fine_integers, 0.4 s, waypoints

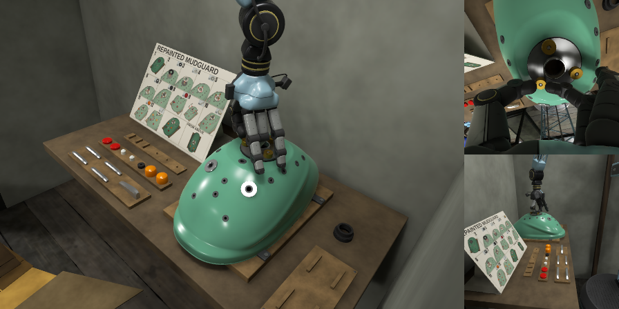R 688 -96 210, 0 1 -100, -37 -93 -1, 14, tips 0 -21 158, 30 107 170, 0 16 160, -30 113 167. Base. Camera 148 -490 626, 64 52 -57, 66 -74 7
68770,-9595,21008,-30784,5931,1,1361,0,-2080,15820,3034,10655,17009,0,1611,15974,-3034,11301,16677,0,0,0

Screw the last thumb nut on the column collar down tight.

68637,-9446,20808,-25935,17832,0,0,0,-981,15226,3034,9884,17447,0,109,15182,-3034,10983,16805,-29,-1,-3
